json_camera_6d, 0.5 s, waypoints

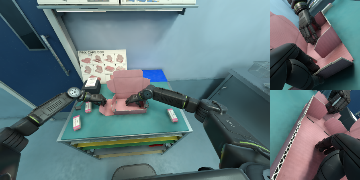R -13 117 677, -2 63 77, -99 -14 10, 81, tips 13 -12 102, 18 89 104, 3 90 105, -10 90 102, -24 88 86. L -228 109 651, 22 62 76, -94 34 -1, 0, tips 13 -29 104, 18 -38 104, 3 -42 104, -10 -43 102, -24 -43 92. Base. Head -5 46. Camera 1453, 0 -69 -72
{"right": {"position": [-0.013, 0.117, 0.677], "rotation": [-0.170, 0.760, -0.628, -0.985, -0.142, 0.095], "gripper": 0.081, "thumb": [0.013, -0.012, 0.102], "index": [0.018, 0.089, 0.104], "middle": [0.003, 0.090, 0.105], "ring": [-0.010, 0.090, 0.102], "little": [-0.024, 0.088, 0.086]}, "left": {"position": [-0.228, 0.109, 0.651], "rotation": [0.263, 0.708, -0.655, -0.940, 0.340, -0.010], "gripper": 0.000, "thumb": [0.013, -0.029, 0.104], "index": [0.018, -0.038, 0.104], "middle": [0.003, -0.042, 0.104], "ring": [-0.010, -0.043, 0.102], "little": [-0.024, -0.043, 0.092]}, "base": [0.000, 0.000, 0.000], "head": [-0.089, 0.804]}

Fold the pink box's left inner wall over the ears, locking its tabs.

{"right": {"position": [-0.011, 0.126, 0.684], "rotation": [-0.162, 0.759, -0.630, -0.987, -0.128, 0.100], "gripper": 0.073, "thumb": [0.017, -0.007, 0.102], "index": [0.018, 0.090, 0.104], "middle": [0.004, 0.079, 0.107], "ring": [-0.011, 0.089, 0.102], "little": [-0.024, 0.088, 0.086]}, "left": {"position": [-0.221, 0.094, 0.639], "rotation": [0.275, 0.700, -0.660, -0.953, 0.287, -0.092], "gripper": 0.000, "thumb": [0.021, -0.068, 0.080], "index": [0.015, -0.019, 0.092], "middle": [0.004, -0.038, 0.102], "ring": [-0.010, -0.038, 0.099], "little": [-0.021, -0.037, 0.090]}, "base": [0.000, 0.000, 0.000], "head": [-0.092, 0.803]}
